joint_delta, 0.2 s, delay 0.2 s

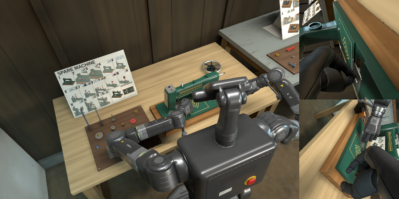R joints -8 57 36 121 -78 85 95, 364 -364 108, 50 3 -86, -5 100 1, 10, tips 15 29 124, 15 64 125, 6 43 75, -10 40 66, -22 39 59. L joints 69 24 -87 120 6 -62 0, 468 -65 55, 82 4 -57, -5 100 0, 0, tips 11 -44 124, 19 -49 125, 6 -44 69, -10 -41 61, -22 -40 55. Torso joints 205. Base. Camera -245 318 1036, 64 -18 -75, -36 -93 -8

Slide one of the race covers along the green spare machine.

R500500500500500500500501t500500500i499501501m500500500r500500499l500500500 L498500498498500501500501t504501500i497499500m500500503r500501503l501501502 B500500500
